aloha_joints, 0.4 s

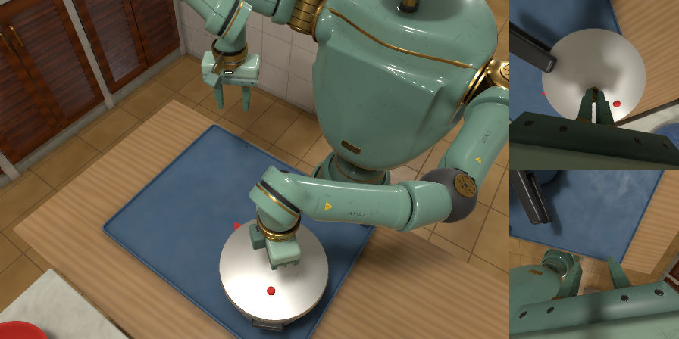R joints 125 51 -93 118 -108 120 -5, 399 -209 259, 0 0 -100, 54 -84 0, 46. L joints 97 7 -71 56 126 -132 59, 596 64 179, -1 1 -100, 61 80 0, 8. Torso joints 304. Base. Camera 847 217 846, -46 -37 -80, -64 77 0
[1.685, 0.115, -1.240, 0.975, 2.202, -2.310, 1.024, 0.07, 2.177, 0.884, -1.622, 2.062, -1.883, 2.098, -0.091, 0.42, 0.304, 0.000, 0.000, 0.000]

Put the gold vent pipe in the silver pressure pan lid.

[1.608, 0.080, -1.073, 0.972, 2.140, -2.463, 0.183, 0.00, 2.177, 0.883, -1.623, 2.060, -1.883, 2.099, -0.092, 0.42, 0.304, 0.000, 0.000, 0.000]
